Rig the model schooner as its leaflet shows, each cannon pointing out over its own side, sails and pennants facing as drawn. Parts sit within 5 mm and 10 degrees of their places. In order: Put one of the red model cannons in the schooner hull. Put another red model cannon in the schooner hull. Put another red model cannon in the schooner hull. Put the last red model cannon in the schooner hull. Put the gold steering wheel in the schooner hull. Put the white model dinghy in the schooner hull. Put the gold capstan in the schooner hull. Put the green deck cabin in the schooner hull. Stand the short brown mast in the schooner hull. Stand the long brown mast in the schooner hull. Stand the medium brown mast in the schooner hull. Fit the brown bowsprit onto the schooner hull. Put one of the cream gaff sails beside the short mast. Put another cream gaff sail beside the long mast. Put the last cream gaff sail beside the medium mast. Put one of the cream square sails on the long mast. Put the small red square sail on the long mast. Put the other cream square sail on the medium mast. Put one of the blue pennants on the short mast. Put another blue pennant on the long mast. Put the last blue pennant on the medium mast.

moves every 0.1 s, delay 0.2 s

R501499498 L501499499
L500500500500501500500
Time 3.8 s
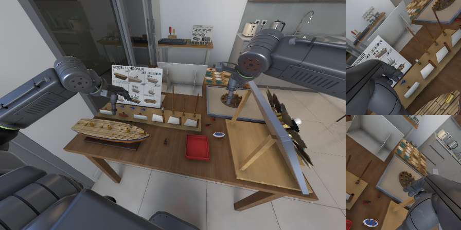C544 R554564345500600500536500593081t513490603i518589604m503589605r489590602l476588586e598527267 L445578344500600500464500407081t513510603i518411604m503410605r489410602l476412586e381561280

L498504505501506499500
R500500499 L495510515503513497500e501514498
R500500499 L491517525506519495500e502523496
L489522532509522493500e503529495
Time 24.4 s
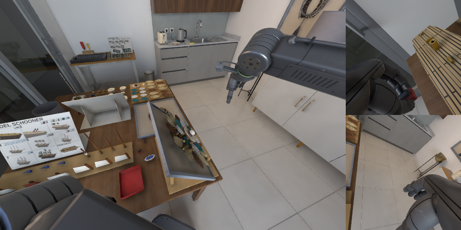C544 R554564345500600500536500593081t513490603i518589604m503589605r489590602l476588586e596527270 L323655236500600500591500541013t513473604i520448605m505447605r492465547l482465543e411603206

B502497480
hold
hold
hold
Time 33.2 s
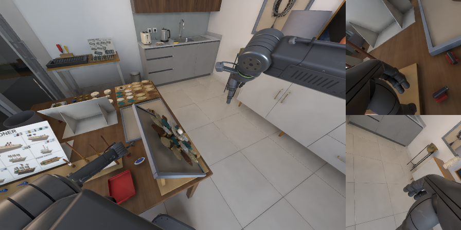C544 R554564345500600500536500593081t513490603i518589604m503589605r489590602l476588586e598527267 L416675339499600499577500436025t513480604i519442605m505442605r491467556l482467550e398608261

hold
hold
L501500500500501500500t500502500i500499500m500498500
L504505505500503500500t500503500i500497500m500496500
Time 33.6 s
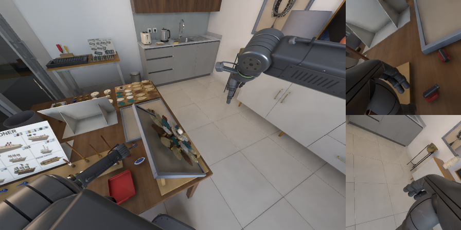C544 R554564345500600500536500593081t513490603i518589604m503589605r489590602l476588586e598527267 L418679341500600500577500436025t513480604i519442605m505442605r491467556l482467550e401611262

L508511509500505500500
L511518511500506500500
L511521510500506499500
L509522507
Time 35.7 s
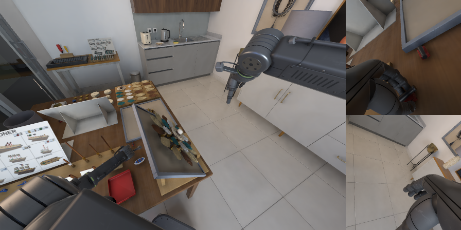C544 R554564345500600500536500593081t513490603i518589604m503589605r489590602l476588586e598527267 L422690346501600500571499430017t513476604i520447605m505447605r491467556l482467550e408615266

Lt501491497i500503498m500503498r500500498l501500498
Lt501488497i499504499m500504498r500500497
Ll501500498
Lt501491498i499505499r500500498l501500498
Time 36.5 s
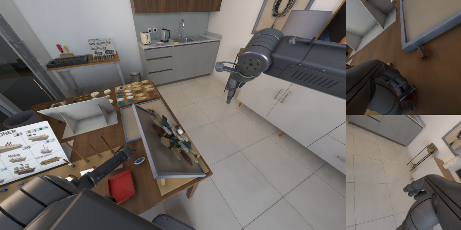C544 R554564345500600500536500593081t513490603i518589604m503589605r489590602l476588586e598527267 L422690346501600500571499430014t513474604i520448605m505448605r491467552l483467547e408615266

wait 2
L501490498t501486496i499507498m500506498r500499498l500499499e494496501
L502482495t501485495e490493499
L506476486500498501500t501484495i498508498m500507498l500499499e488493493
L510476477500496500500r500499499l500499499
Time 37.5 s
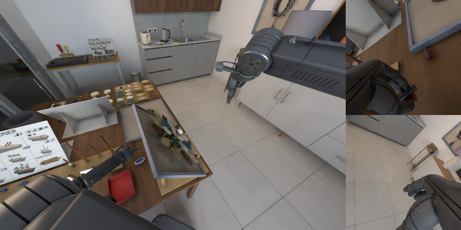C544 R554564345500600500536500593081t513490603i518589604m503589605r489590602l476588586e598527267 L424682340501600500573500432013t512474604i519448606m505448605r492465547l482465543e403612262

L513490483501497499500e517516475
L510490481500496499500e555538448
L504486464500493500500t502485495i499509497r500499500e575541427
L496482444499488502500e583529418
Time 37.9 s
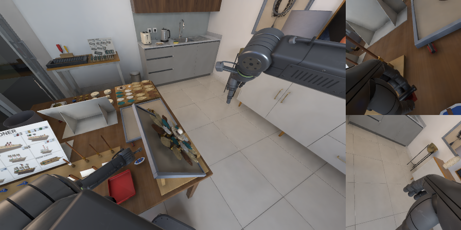C544 R554564345500600500536500593081t513490603i518589604m503589605r489590602l476588586e598527267 L427678333501600501577500436013t512474604i519448606m505448605r492465547l482465543e403613256

L489478433499486503500e570510422
L482477433499485502500e554496432
L474478437499485502500e532486441
L467479440499486501500
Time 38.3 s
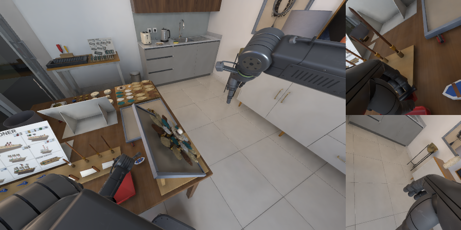C544 R554564345500600500536500593081t513490603i518589604m503589605r489590602l476588586e598527267 L427672319502600501583499444013t513474604i520448605m505448605r492464547l482465543e427624231

L460479444500486501500e500474454
L456478448500487501500e493472459
L452479452500487501500e484469464
L448480455499487501500e481469470
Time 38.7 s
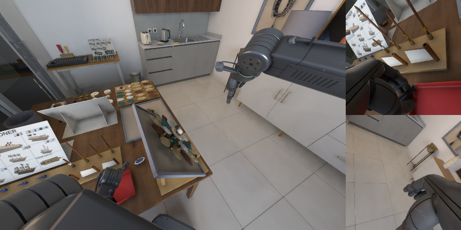C544 R554564345500600500536500593081t513490603i518589604m503589605r489590602l476588586e598527267 L417665298501600500591499459013t513474604i520448605m505448605r492464547l482465543e434618212

L445482459499487501500e481470475
L442483462500487501500e484473480
L440485465500487501500e485476485
L438487468500487501500e484480490
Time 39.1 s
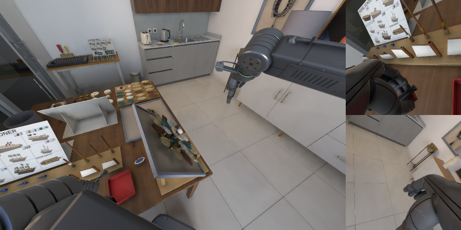C544 R554564345500600500536500593081t513490603i518589604m503589605r489590602l476588586e598527268 L400658283501600500596499474013t513474604i520448605m505448605r492464547l482465543e429607201

L437488470500486500500
L436489472500486500500
L436491475500485501500
L436493477500485501500
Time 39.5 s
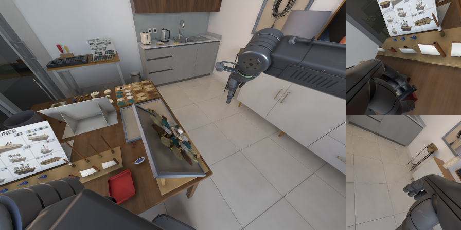C544 R555564345500600500536500593081t513490603i518589604m503589605r489590602l476588586e598527268 L379654272501600500599499489013t513474604i520448605m505448605r492464547l482465543e423600196

L435495479500484501500e474496513
L434497480500483501500e472498518
L434502481499481501500e471501524
L435508482499480501500e472504529
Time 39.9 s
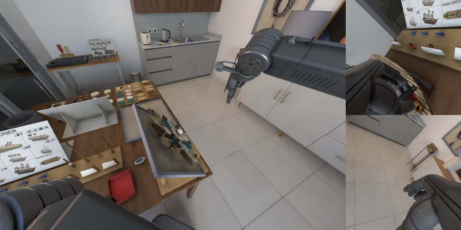C544 R555564345500600500536500593081t513490603i518589604m503589605r489590602l476588586e598527268 L357651264501600500600499507013t513474604i520448605m505448605r492464547l482465543e416597199

L444515485499481501500e475507531
L455520488500483501500
L471524491500488501500
L483525493499492502500
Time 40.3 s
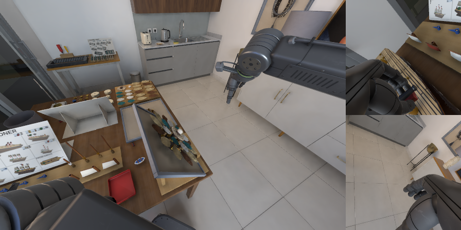C544 R555564345500600500536500593081t513490603i518589604m503589605r489590602l476588586e598527268 L335654258501600500596499529013t513474604i520448605m505448605r492464547l482465543e407598207

L493519496
hold
hold
L501501499500500500500
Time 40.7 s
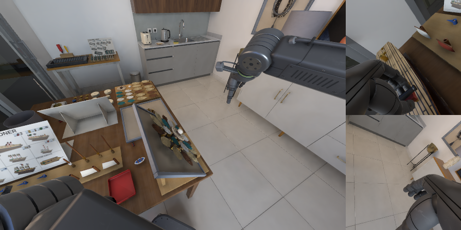C544 R555564345500600500536500593081t513490603i518589604m503589605r489590602l476588586e599527268 L327661256500600500592500540013t513474604i520448605m505448605r492464547l482465543e404601214

hold
hold
L500500499
L500502498500499500500
L499504498
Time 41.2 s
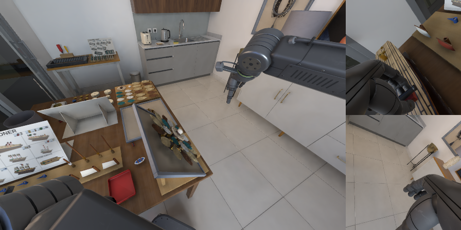C544 R555564345500600500536500593081t513490603i518589604m503589605r489590602l476588586e598527268 L327662256500600500592500540013t513474604i520448605m505448605r492464547l482465543e404602215

L498505497501498499500
L498505498
L498505498
L499505499500499500500
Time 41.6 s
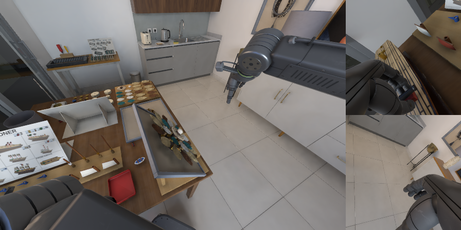C544 R555564345500600500536500593081t513490603i518589604m503589605r489590602l476588586e598527268 L326664256500600500591500541013t513474604i520448605m505448605r492464547l482465543e403602216

L499505499
L500505499
L500505499
L501505499
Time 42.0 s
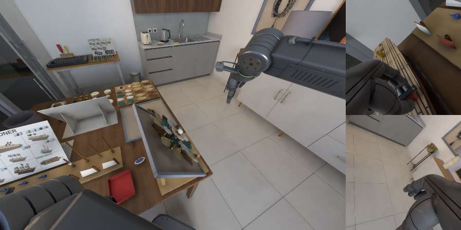C544 R555564345500600500536500593081t513490603i518589604m503589605r489590602l476588586e598527268 L326666255501600500591499542013t513474604i520448605m505448605r492464547l482465543e403603217

L501505499
hold
hold
L500499499
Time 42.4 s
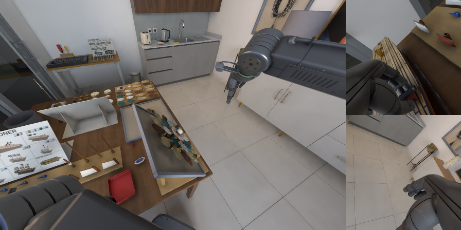C544 R555564345500600500536500593081t513490603i518589604m503589605r489590602l476588586e598527268 L325668255501600500591499542013t513474604i520449605m505448605r492464547l482465543e403603218

hold
hold
hold
hold
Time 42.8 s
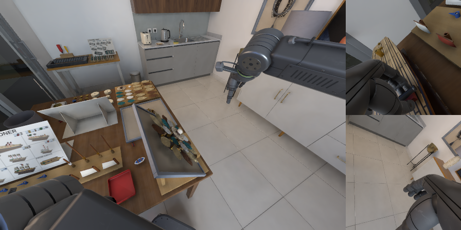C544 R555564345500600500536500593081t513490603i518589604m503589605r489590602l476588586e598527268 L325668256501600500591499542013t513474604i520449605m505448605r492464547l482465543e403603218

hold
Lt501490497i499506498m500504498
Lt500498500i500501500m500501500
Lt500501500i500499500m500499500
L501500498t500501500i500498500m500498500
Lt500501500i500498500m500498500
Lt500502500i500497500m500497500
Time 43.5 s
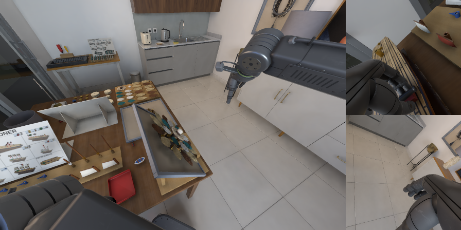C544 R555564345500600500536500593081t513490603i518589604m503589605r489590602l476588586e598527268 L325667256501600500591499542016t512476605i520448606m505448605r492464547l482465543e403603218

Lt500504500i500496500m500496500
L500499499t500503500i500496500m500496500r500500501l500500501
Lt500501500
Lr500501505l501502504
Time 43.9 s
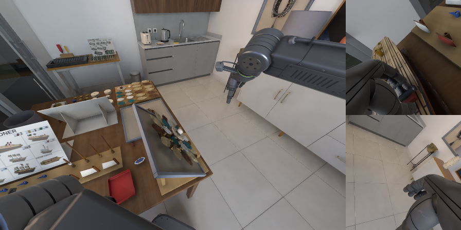C544 R555564345500600500536500593081t513490603i518589604m503589605r489590602l476588586e598527268 L326668255501600500591499542022t512478604i520445605m506444605r492464547l482465543e403603218

Lr500501504l500501503
Ll501502503
L501496499r500500502l501501502
L501486499l501501502
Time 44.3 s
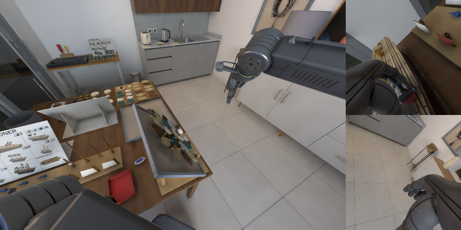C544 R555564345500600500536500593081t513490603i518589604m503589605r489590602l476588586e598527268 L325668255501600500591499542025t512480604i520442606m506442605r492466552l482467547e403603218

L502475500r500500502
L504466502500502500500l500500501
L509464506499505500500r500500502
L517468512499509500500
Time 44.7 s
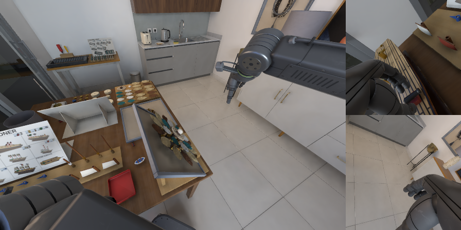C544 R555564345500600500536500593081t513490603i518589604m503589605r489590602l476588586e598527268 L326664256501600500591499542025t512479604i520442606m506442605r492466554l483468549e403602217

L525475518499514501500r500501501l500499501
L533483525499518501500e507493484
L539489529499521501500
L541494531498523501500
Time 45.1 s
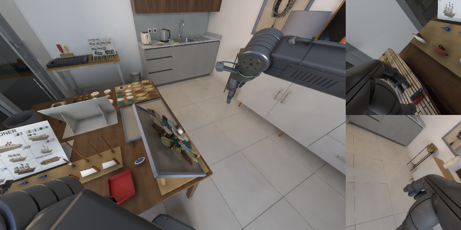C544 R555564345500600500536500593081t513490603i518589604m503589605r489590602l476588586e598527268 L332652260500600499595501531025t512479604i520442606m506442605r492466555l482467550e404599212

L542497532498524501500
L542500533499525501500
L541500534499525501500
L541501534499525501500e508507500
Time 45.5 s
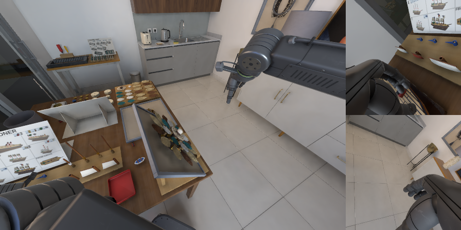C544 R555564345500600500536500593081t513490603i518589604m503589605r489590602l476588586e598527268 L345650271497600496600503505025t512479604i520442606m506442605r492467556l482467550e406598208

L540500534498525501500e507509502
L538500533498524501500e502506504
L537499533499524501500
L536498534499524501500
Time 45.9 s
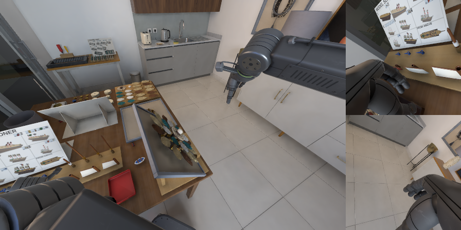C544 R555564345500600500536500593081t513490603i518589604m503589605r489590602l476588586e598527268 L359650283494600495597505476025t512479604i520442606m506442605r492467556l482467550e409600207

L535497534499525501500
L535496534499525501500
L534496534498525501500e483495514
L532496534498524501500e480494517
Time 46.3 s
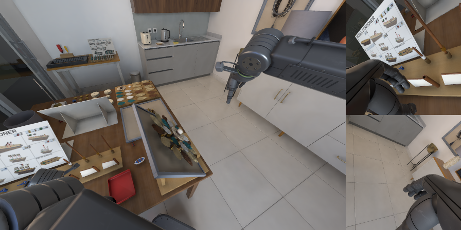C544 R554564345500600500536500593081t513490603i518589604m503589605r489590602l476588586e598527268 L369650293491600495588506453025t512479604i520442606m506442605r492467556l482467550e407600209

L530496534498524501500e479494520
L529496535499524501500e480494522
L529496534499524502500e480494524
L529497534499524501500
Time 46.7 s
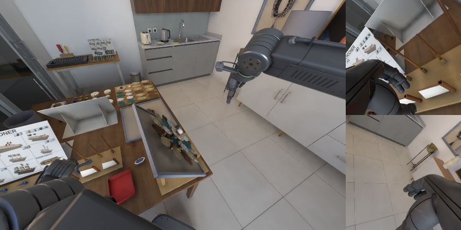C544 R554564345500600500536500593081t513490603i518589604m503589605r489590602l476588586e598527268 L381648307488599496568505427025t512479604i520442606m506442605r492467556l482467550e401599215

L527498533498524501500
L526498534498525501500
L525499534499525501500
L525500534499524501500
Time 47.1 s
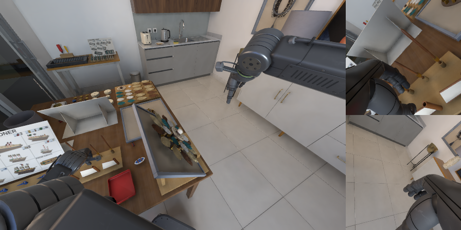C544 R554564345500600500536500593081t513490603i518589604m503589605r489590602l476588586e598527268 L390648318485599497548505412025t512479604i520442606m506442605r492467556l482467550e394597224

L524501533499524501500
L523501533499524502500e482485539
L522503532498524502500
L521505532498524501500
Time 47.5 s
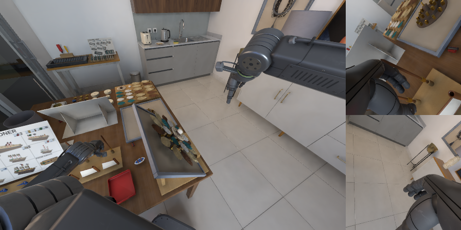C544 R554564345500600500536500593081t513490603i518589604m503589605r489590602l476588586e598527267 L399648331482598500517503401025t512479604i520442606m506442605r492467556l482467550e388594235

L521508533498524501500
L520510533499525501500
L518512533499525501500
L517514533499524501500
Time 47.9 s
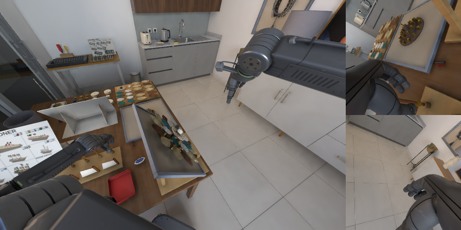C544 R555564345500600500536500593081t513490603i518589604m503589605r489590602l476588586e598527267 L407651342481598502488500401025t512479604i520442606m506442605r492467555l482467550e383588250

L516516533498524501500
L514519532498524501500
L512521532499524501500
L510524533499523502500
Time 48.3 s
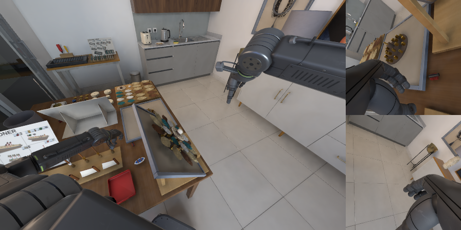C544 R555564345500600500536500593081t513490603i518589604m503589605r489590602l476588586e598527267 L413657354480598506460497409025t512479604i520442606m506442605r492467555l482467550e382582267

L510527534500523502500
L512532533499523501500
L513535530499522501500
L513533524500518500500
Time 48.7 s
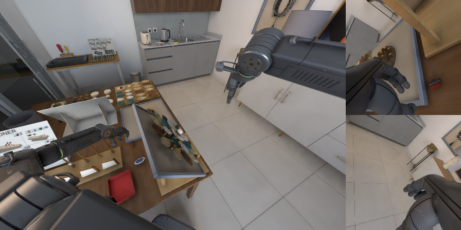C544 R554564345500600500536500593081t513490603i518589604m503589605r489590602l476588586e598527267 L416666365480598509437494423025t512479604i520442606m506442605r492467555l482467550e388585281

L511528516500514500500
L507517508
hold
hold
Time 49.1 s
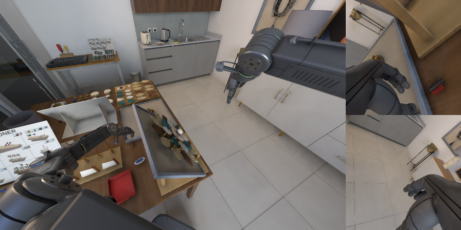C544 R554564345500600500536500593081t513490603i518589604m503589605r489590602l476588586e598527267 L419677373482598511422493438025t512479604i520442606m506442605r492467555l482467550e401597289

hold
hold
hold
hold
L506506491t500504500i500496500m500497500
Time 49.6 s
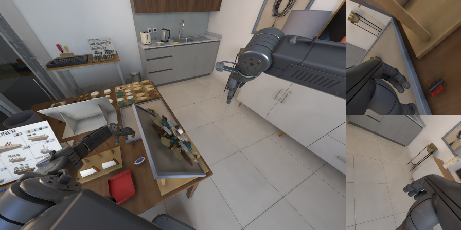C544 R554564345500600500536500593081t513490603i518589604m503589605r489590602l476588586e598527267 L420678374482598512421493439025t512479604i520442606m506442605r492467555l482467550e404599291

L510513484t500505500i500495500m500496500
L512520481m500496500
L511522483
L508522489
L504520493
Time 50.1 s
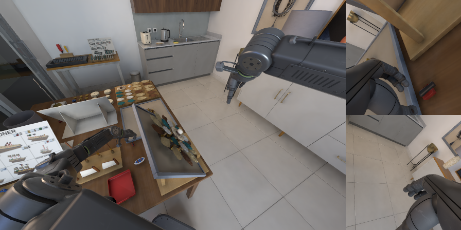C544 R554564345500600500536500593081t513490603i518589604m503589605r489590602l476588586e598527267 L422682370482598512421493439033t512484604i520438606m506438605r492467555l482467550e403601288

L502514497
L501506498
hold
hold
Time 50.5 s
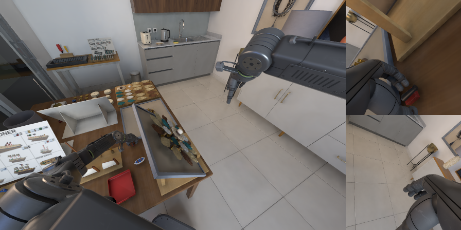C544 R554564345500600500536500593081t513490603i518589604m503589605r489590602l476588586e598527267 L424689368482598512421493439035t512484604i520437606m506437605r492467555l482467550e407605288

hold
Li501499500
L500500498t501494500i501505500m500505500
L501500497
Lm500506500
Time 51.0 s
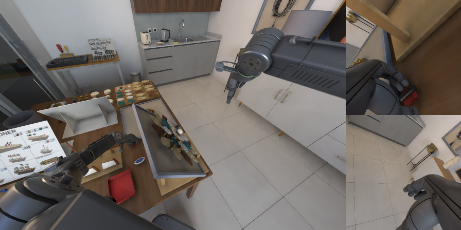C544 R554564345500600500536500593081t513490603i518589604m503589605r489590602l476588586e598527267 L424690368482598512421493439034t512484604i519438605m506437605r492467555l482467550e407605288

Lt500496500i500505500m500506500
Lt500496500i500505500m500506500
Lt500496500i500505500m500506500
Lt500496500i500506500m500506500
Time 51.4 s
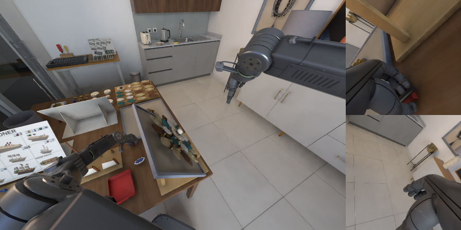C544 R554564345500600500536500593081t513490603i518589604m503589605r489590602l476588586e598527267 L424690368482598512421493439021t513477605i520443606m506445606r492467555l482467550e407605288

L499500498t500501500i500506500m500501500
Li500506500m500500499
Lt500495499i500502499m500504498
Lt501488498i499502499m499506498r500499499l500500499
